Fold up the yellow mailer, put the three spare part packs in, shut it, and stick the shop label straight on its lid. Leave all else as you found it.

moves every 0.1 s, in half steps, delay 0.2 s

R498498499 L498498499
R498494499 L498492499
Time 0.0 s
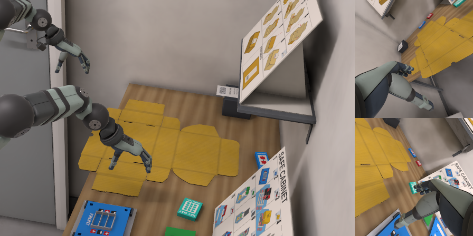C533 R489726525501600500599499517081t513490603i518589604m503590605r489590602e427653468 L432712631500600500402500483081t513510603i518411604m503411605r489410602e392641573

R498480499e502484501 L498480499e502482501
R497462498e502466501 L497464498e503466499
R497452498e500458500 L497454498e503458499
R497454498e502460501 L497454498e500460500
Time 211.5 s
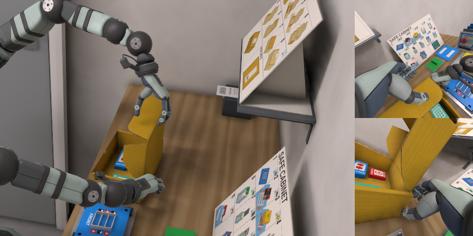C533 R502747523510587549578463550040t512513605i517566605m503566605r489567602e417687469 L500692538475590464407487533054t513494604i518427605m503428606r489427602e426646603

R473512501 L466548501505508518500
R490502501500502500500 L449546512503502514500
L449534516498500496500
L451524516494500477500
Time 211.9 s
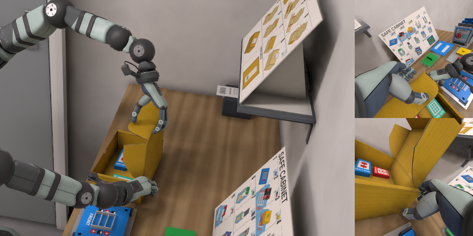C533 R498750523512587549581463546040t512513605i517566605m503566605r489567602e415685465 L495701537463587468410476537054t513494604i518427605m503428606r489427602e427648604

L452520514492500468500e477474557
L454520513492500468500
L460524510492500468500
L466528509492500468500i499501500
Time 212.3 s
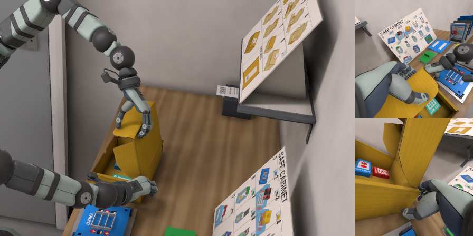C533 R498750523512587549581463546040t512513605i517566605m503566605r489567602e415685465 L484707540481591463407496537055t513494604i518427605m503427605r489427602e421641617

L467528510493502471500t499499501m501501500
L468526508493502474500
L480516506495500482500
Lm500501499
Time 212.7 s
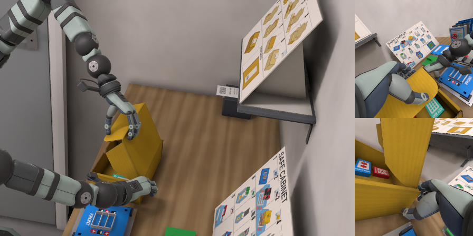C533 R498750523512587549581463546040t512513605i517566605m503566605r489567602e415685465 L479712542500591459409517537055t513494605i517427605m503427605r489427602e419639623

Lt499501500i500502501r500501500
Lt500496500i500504501m500502500r500504500
Lt500491499i500507500m500503500r500506500
Lt501485499i500510499m500505500
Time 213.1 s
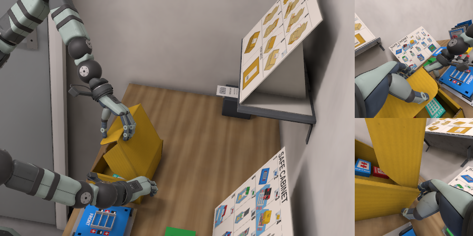C533 R498750523512587549581463546040t512513605i517566605m503566605r489567602e415685465 L478713542505590457410522537055t513494605i517427605m504427605r489428602e419640623

Lt501485499r500502500
R497496501 Lt500490499i500509499m500506500r500502500
Lt499495499m500506500
Lt499499499
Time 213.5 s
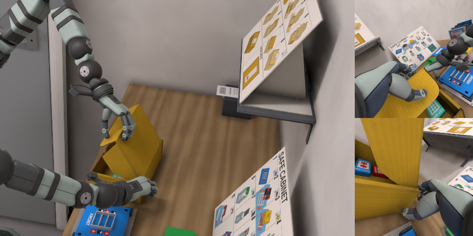C533 R498750523512587549581463546040t512513605i517566605m503566605r489567602e415685465 L478713542504590457410522537037t514482604i518433605m504432605r489432602e419640623

Lt499500500i500505500m500504500
Lt499501500i500503500m500502500
L492512504499500494500t499502500i500502500
L480536508497502483500t499502500i500501500
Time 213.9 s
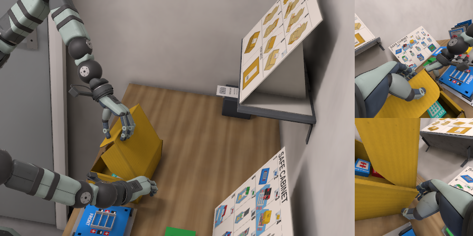C533 R498750523512587549581463546040t512513605i517566605m503566605r489567602e415685465 L478713542504590457410522537033t514482604i518437605m504436605r489433602e419640623

L480548508495504482500t499502500
L491548506497502491500
R501500503 L497544505499500494500t499501500
R499500502 L493540503498500492500t498500500
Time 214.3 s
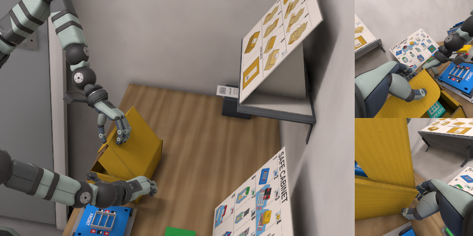C533 R498749523512587549581463546040t512513605i517566605m503566605r489567602e415685465 L475720543512589455413531538036t514485604i518438605m504437605r489433602e422643624

L492528502498500492500
L494514501i500499500
L497506501
hold
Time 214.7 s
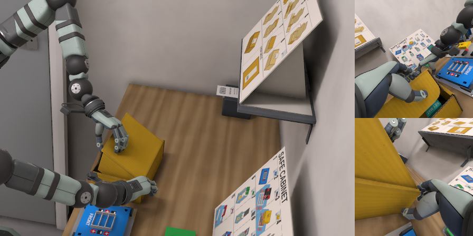C533 R498750524512587549581463546040t512513605i517566605m503566605r489567602e415685466 L474727543517587454414536537040t514489604i518438605m504435605r489433602e425647624

Lt499497500
L499508502499500497500i500501500
L501518503498500492500
L499524504496500488500m499501500
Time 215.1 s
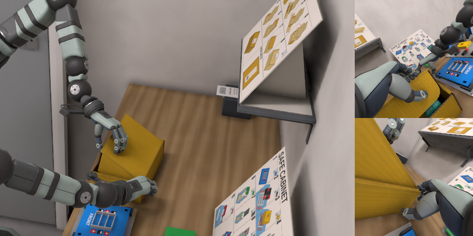C533 R498750524512587549581463546040t512513605i517566605m503566605r489567602e415685465 L474727543518587454415537537041t514489605i518437605m504435605r489433602e426647624

Ri500499500 L491526506494500484500
L483520508495500485500t499498500m500501500
L478508507498500492500t500499500m500501500
L474500507498500496500t500501500i500499500m501501500r500499500
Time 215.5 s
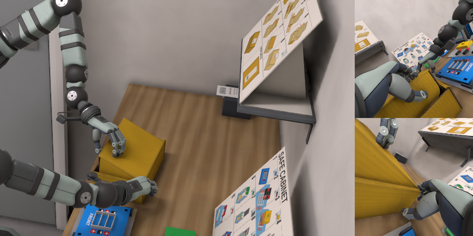C533 R498750524512587549581463546040t512513605i517566605m503566605r489567602e415685465 L473732544527583451419547536042t514490605i518437605m503433605r489433602e430653625

L471496507499500497500t500501500
L472496506499500497500t500502500i500499500m500500499r500498500
L474496507t500502500i500498500m500499500r500498500
L477502506501500503500t500505500i500495500m500495500r500495500
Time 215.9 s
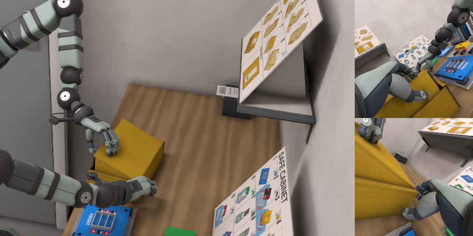C533 R498750524512587549581463546040t512513605i517566605m503566605r489567602e415685465 L467732546529582451421549536044t514491605i518436605m504433605r489432602e429653627

L483508503502500508500t500507500i500489500m500491500r500493500
L484514502502500511500t499505500i500490500m499492500r500494500
L486516503504500512500t499502500m499494500r501496500
L489518502504500512500i500498500m499497500r501498500
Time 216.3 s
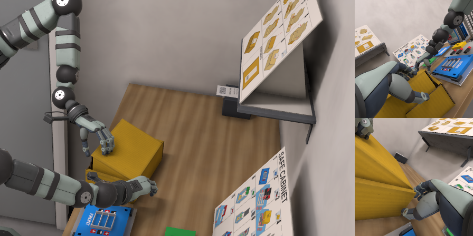C533 R498750524512587548581463546040t512513605i517566605m503566605r489567602e415685465 L464733547525584452418545536058t513496605i518427606m504425605r489424602e429652627

L492522502502500511500e508510498
Rt501501500 L494524501503500509500i500501500m500501500r501501500
L494524501503502509500r500502500
L494520501502502508500m500502500
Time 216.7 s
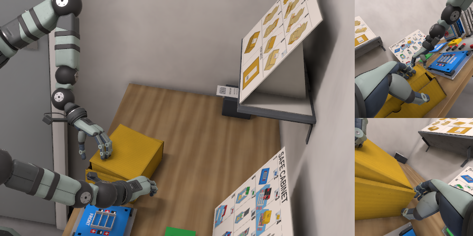C533 R498750524512587548581463546040t512513605i517566605m503566605r489567602e415685465 L462738547518587454415538537061t513497605i518425605m503422605r490421602e430652625

Lm500503500r500503500
Lr500504500
Lm500504500
Lr500504501
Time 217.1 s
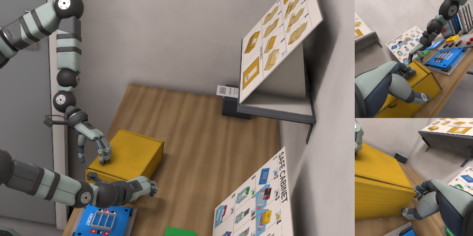C533 R498750524512587549581463546040t513513605i517566605m503566605r489567602e415685465 L461740547515588454414534538060t513497605i518425605m503424605r490423602e430653625

R499492497500502500500 L502492501500502500500m500503499
R501482491500508500500 L508476505499506497500m500503499r499504501
R500476488500512500500 L513460509498508496500m500501500r499502500
R500474488500512500500 L513456509498508496500m500499501r499500500
R499466483497506498500t500503500i500497500m500496500r500496500 L517462514504502491500r500499500
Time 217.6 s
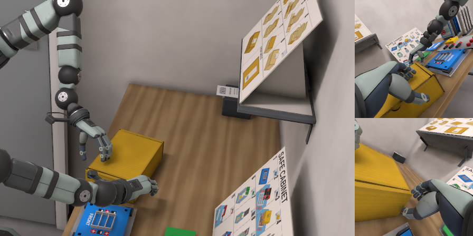C533 R498747522514587548583463542040t513513605i517566605m503566605r489567602e414682464 L463736548514587453416536541058t513497605i518425605m503427604r489426603e428651629

R497454479492498495500t500505500i500495500m500495500r500495500 L525472524515490484500
R489446476489494491500m500495500r500495500 L531476530520480480500
R478444476489492491500t500504500i500495500m500495500r500495500 L531478532521476478500
R465450480488492492500t500504500i500495500m500495500r500494500 L530478531523476477500
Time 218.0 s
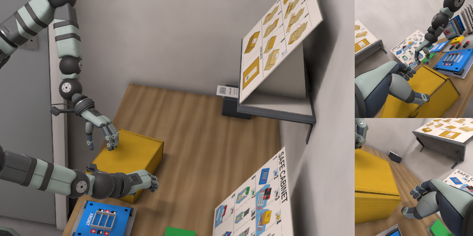C533 R498738518518588544582462543032t513517605i517562605m503561605r489562602e410675462 L469729553526589462417541539059t513497605i518425605m503425605r489426603e422644627

R454460486487490491500t500504500i500495500m500495500r500495500 L532478531523476477500
R445470493487490491500t499504500i500495500m500495500r500494500e460470474 L534478532524476478500
R440482497488492492500t499505500i500495500m500495500r500494500 L533480534523476479500
R436490503489492491500t500505500i500495500m500495500r500494500 L533478534523476477500
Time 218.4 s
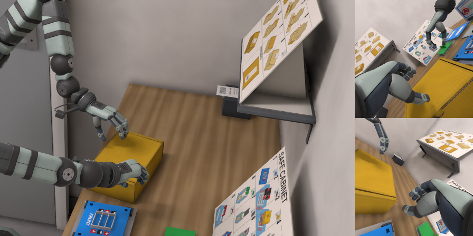C533 R487728514522591536575461553021t513522605i517555605m503555605r489555602e401667456 L478724562547587487419549531059t513497605i518425605m503425605r489426603e417637612

R433498507489492491500t500505500i500495500m500494500r500494500 L533480534523476477500e494508422
R451500506490494493500t500505500i500495500m500494500r500494500 L525484524518482483500
R476500504t500505500i500495500m500494500r500494500 L511494512
Rt500505500i500495500m500494500r500494500 L501498506502498497500
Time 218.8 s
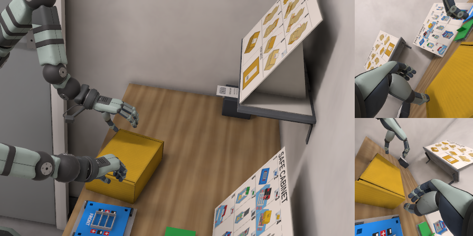C533 R476728514526592531570460559010t513527605i517550605m503549606r489549603e393663452 L484720567559581506421556527059t513497605i518425605m503425605r489426603e415636597

Rt500505500i500494500m500494500r500495500
Rt500505500i500494500 L497500501500500500500
Rt500505500
Rt500504499i500497499m500498499
